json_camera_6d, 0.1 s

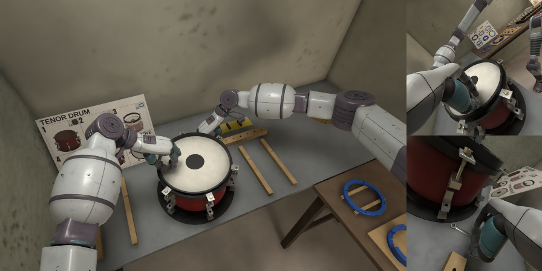R 24 38 1101, 0 66 75, -92 30 -27, 10, tips 24 36 133, 26 79 135, 8 55 93. L -126 105 805, 16 62 77, -95 30 -4, 6, tips 21 -45 153, 30 -71 155, 6 -72 154. Base. Camera 877, 0 -66 -75
{"right": {"position": [0.024, 0.038, 1.101], "rotation": [0.401, 0.685, -0.608, -0.916, 0.298, -0.268], "gripper": 0.010, "thumb": [0.024, 0.036, 0.133], "index": [0.026, 0.079, 0.135], "middle": [0.008, 0.055, 0.093]}, "left": {"position": [-0.126, 0.105, 0.805], "rotation": [0.254, 0.728, -0.636, -0.953, 0.301, -0.037], "gripper": 0.006, "thumb": [0.021, -0.045, 0.153], "index": [0.030, -0.071, 0.155], "middle": [0.006, -0.072, 0.154]}, "base": [0.000, 0.000, 0.000]}

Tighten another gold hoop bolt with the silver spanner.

{"right": {"position": [0.022, 0.048, 1.114], "rotation": [0.401, 0.685, -0.609, -0.916, 0.298, -0.268], "gripper": 0.010, "thumb": [0.024, 0.036, 0.133], "index": [0.026, 0.079, 0.135], "middle": [0.008, 0.055, 0.093]}, "left": {"position": [-0.126, 0.110, 0.810], "rotation": [0.257, 0.724, -0.640, -0.951, 0.306, -0.037], "gripper": 0.011, "thumb": [0.023, -0.040, 0.155], "index": [0.030, -0.071, 0.155], "middle": [0.006, -0.072, 0.154]}, "base": [0.000, 0.000, 0.000]}
